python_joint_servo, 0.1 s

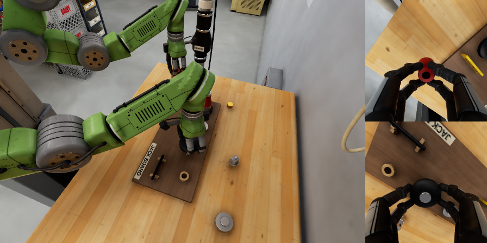R joints -30 -2 68 44 55 -141 -31, 485 35 65, 0 0 -100, -43 90 0, 52, tips 19 -35 146, 18 33 146, -18 32 146, -18 -34 146. L joints 29 -34 89 60 116 153 -154, 395 371 89, 0 -1 -100, 50 -87 1, 7, tips 21 9 144, 18 -14 145, -18 -7 144, -18 8 144. Torso joints 805. Base. Camera 488 -290 589, -5 61 -79, 99 11 2
right.servo_j([-0.520, -0.029, 1.181, 0.765, 0.957, -2.462, -0.539])
right.gripper.move(0.052)
right.move_thumb(0.019, -0.035, 0.146)
right.move_index(0.018, 0.033, 0.146)
right.move_middle(-0.018, 0.032, 0.146)
right.move_ring(-0.018, -0.034, 0.146)
left.servo_j([0.508, -0.591, 1.557, 1.040, 2.019, 2.676, -2.685])
left.gripper.move(0.007)
left.move_thumb(0.021, 0.009, 0.144)
left.move_index(0.018, -0.014, 0.145)
left.move_middle(-0.018, -0.007, 0.144)
left.move_ring(-0.018, 0.008, 0.144)
torso.move(0.805)
base.move(0.000, 0.000, 0.000)

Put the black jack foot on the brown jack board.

right.servo_j([-0.520, -0.030, 1.176, 0.768, 0.953, -2.457, -0.543])
right.gripper.move(0.037)
right.move_thumb(0.019, -0.007, 0.138)
right.move_index(0.021, -0.008, 0.129)
right.move_middle(-0.015, -0.008, 0.129)
right.move_ring(-0.015, 0.007, 0.130)
left.servo_j([0.508, -0.594, 1.561, 1.040, 2.018, 2.678, -2.687])
left.gripper.move(0.000)
left.move_thumb(0.018, -0.012, 0.132)
left.move_index(0.018, 0.021, 0.124)
left.move_middle(-0.018, 0.022, 0.124)
left.move_ring(-0.018, -0.022, 0.124)
